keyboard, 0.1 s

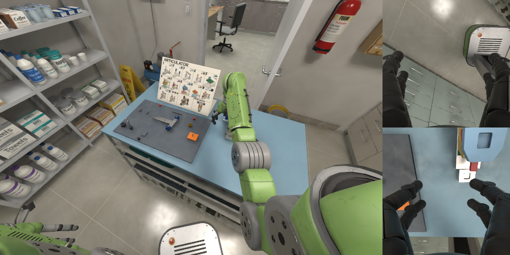R 178 574 511, 1 100 2, 92 0 -39, 72, tips 18 -44 146, 18 44 146, -18 44 146, -18 -44 146. L -484 608 10, 0 100 0, 98 0 17, 126, tips 18 74 147, 18 -74 147, -18 -74 147, -18 74 147. Base. Head -10 50. Camera 694, 0 77 64, 100 0 0

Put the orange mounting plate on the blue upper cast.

R> a22 f6 s6
